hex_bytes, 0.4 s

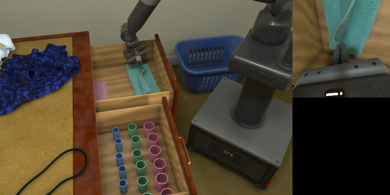R -35 938 1124, 21 97 14, -82 25 -51, 3. Camera 977, 0 73 69, 100 0 0

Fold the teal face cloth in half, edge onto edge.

7FF802803800800800B57
